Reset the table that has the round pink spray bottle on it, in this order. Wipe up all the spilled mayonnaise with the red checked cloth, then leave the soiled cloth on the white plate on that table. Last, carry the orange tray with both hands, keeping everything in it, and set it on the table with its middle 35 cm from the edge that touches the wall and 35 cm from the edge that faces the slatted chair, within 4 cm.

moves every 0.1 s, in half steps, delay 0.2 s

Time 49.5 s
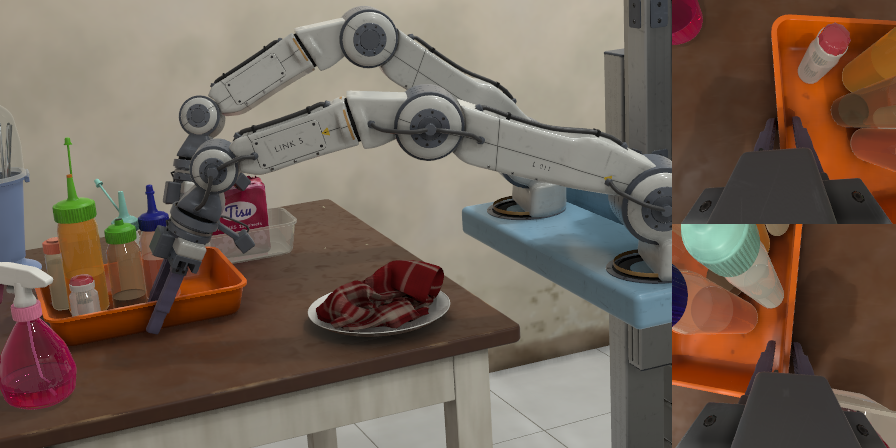C516 R419637676477594473466518592025e502551702 L417637622452588499466482592024e520572622

R508468509 L514464500
R511446514 L522444501
R518430517 L530430502
R523420518 L535422504
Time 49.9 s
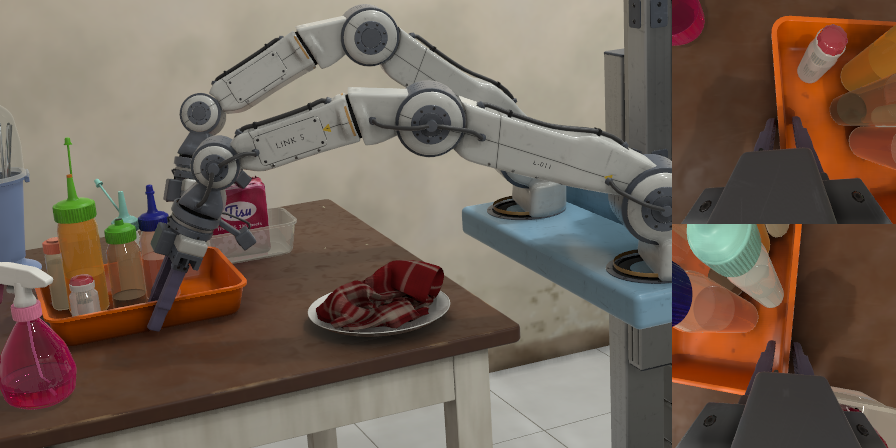C516 R420635677477593473466518592025e503550702 L418635622452588499466482592024e521570622

R535414518 L542416511
R547412518502500499505 L548412517500500500503
R562408520 L558406525
R576404523502498499524 L568400528500500500526
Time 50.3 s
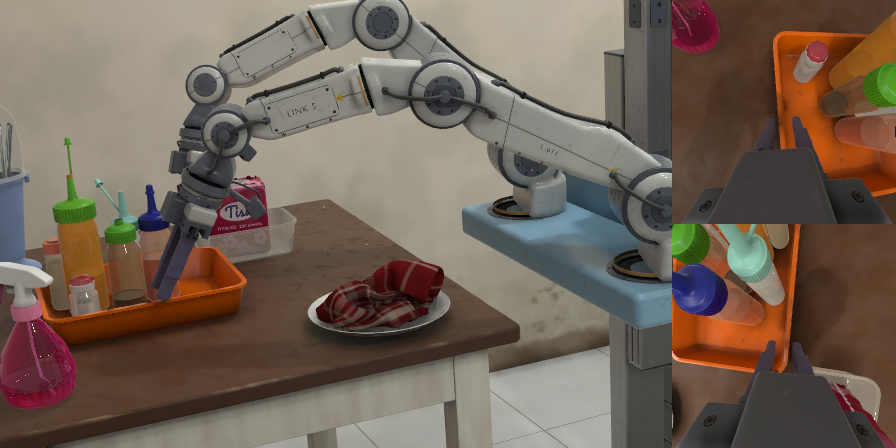C516 R423623680476593473466518592025e509544704 L423624622452588499466482592024e527560623

R589404532 L579398528
R589406541499500498520 L590402523499500498520
R586414547 L593410517
R579422550499500498507 L590420512499500498507
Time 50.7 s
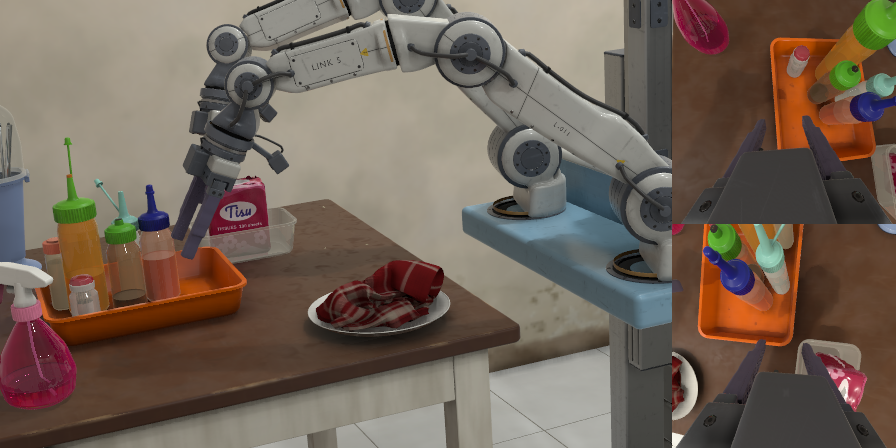C516 R434608683476594474465517592054e521535706 L433608626452588499466482592053e537547624

R564436542 L575436507
R547452534 L557454504
R527472521 L534474502
R514486510 L517486501
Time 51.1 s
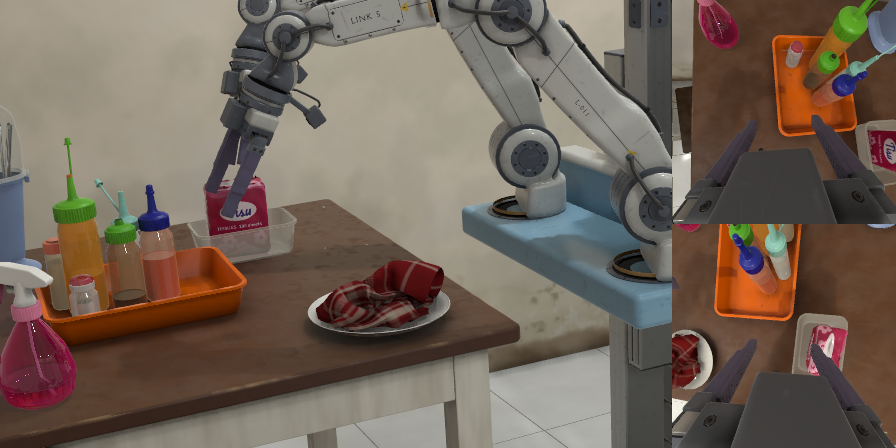C516 R447595691477593473466518592080e535528709 L447595629452588499466483592080e551536625

hold
hold
hold
L500500500
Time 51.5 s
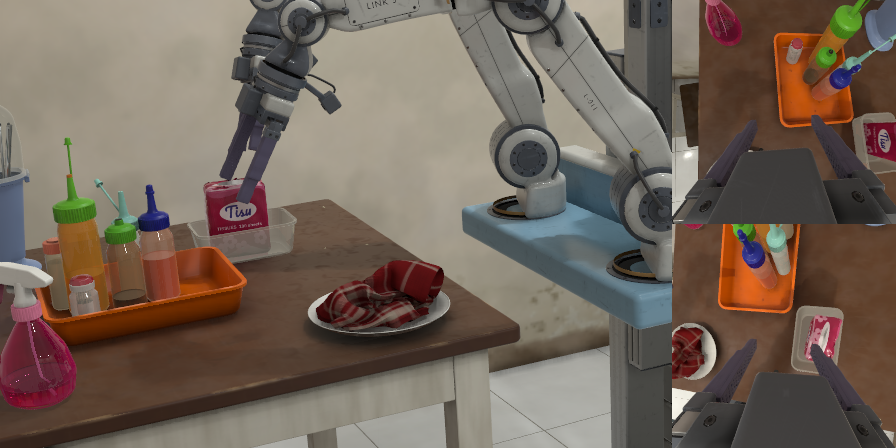C516 R450592693477594473465518592080e538527710 L452592629452588499466483592080e555533625

hold
hold
hold
hold
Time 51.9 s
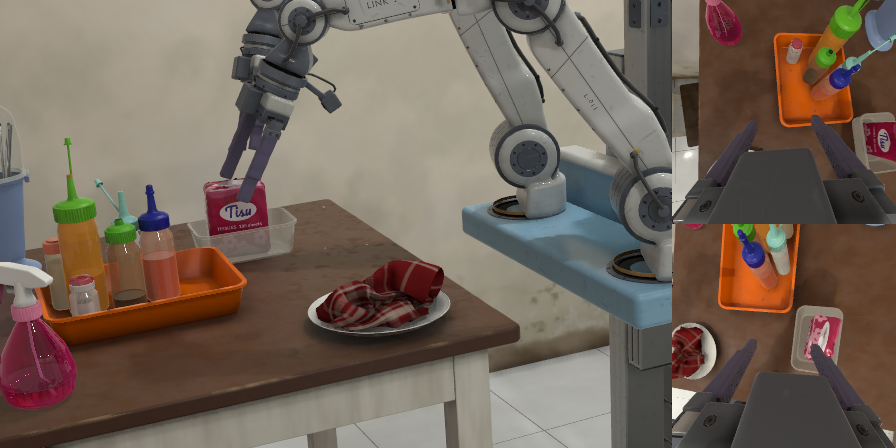C516 R450592693477594473465518592080e538527709 L452591629452588499466483592080e555533625

hold
hold
hold
hold
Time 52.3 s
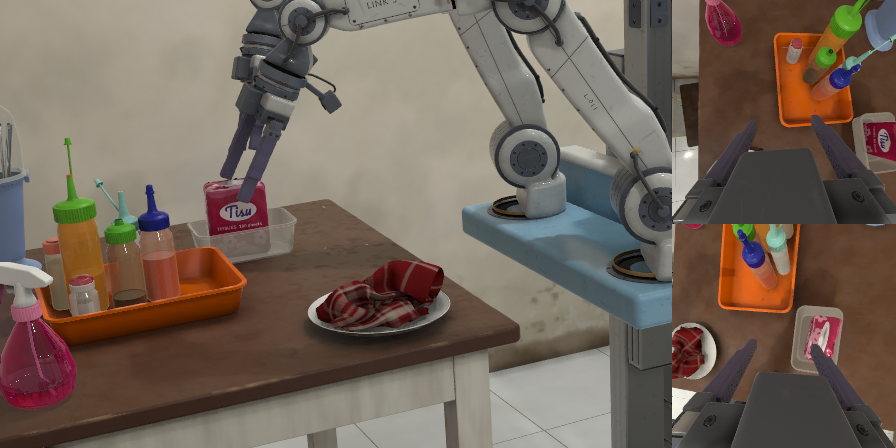C516 R450592693477594473465518592080e538527710 L452591629452588499466483592080e555533625

hold
hold
hold
hold
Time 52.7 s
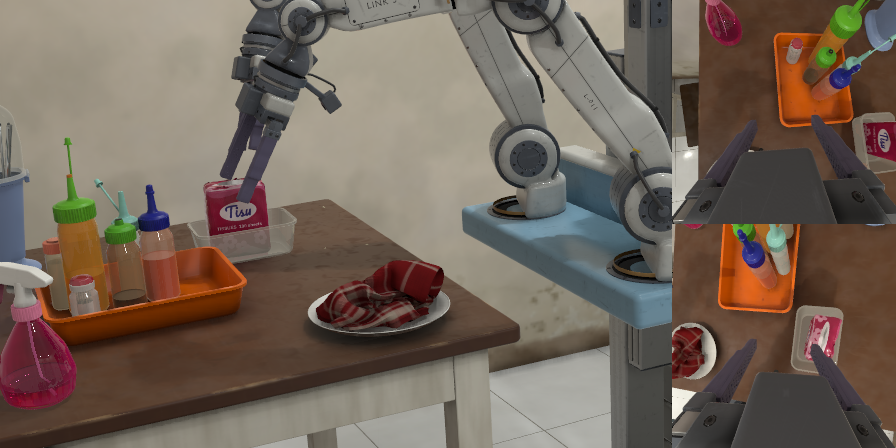C516 R450592693477594473465518592080e538527710 L452591629452588499466483592080e555533625

hold
hold
hold
hold
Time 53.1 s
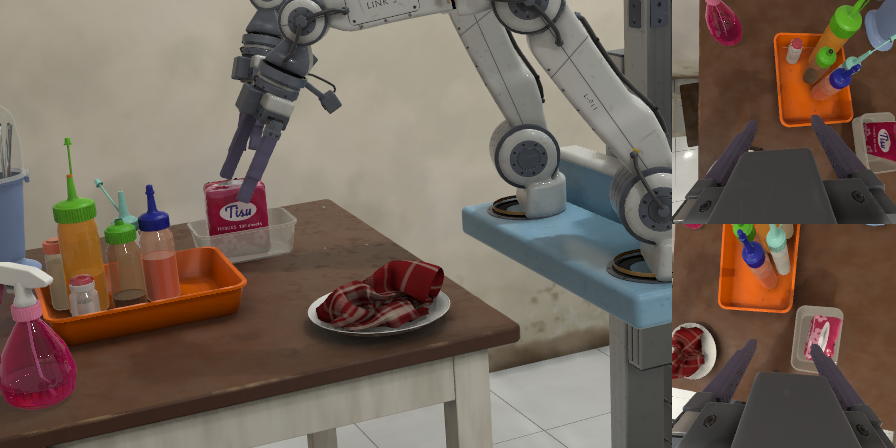C516 R450592693477594473465518592080e538527710 L452591629452588499466483592080e555533625

done
